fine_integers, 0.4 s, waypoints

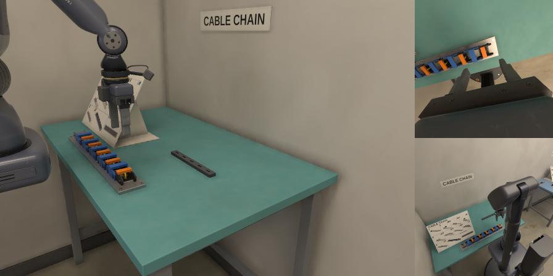R 346 -101 170, 0 0 -100, 0 -100 0, 70. Base. Camera 74 -864 414, 56 76 -33, 81 -59 1
34555,-10120,17044,31414,-46,-60,6986,0,0,0

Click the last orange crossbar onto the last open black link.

done
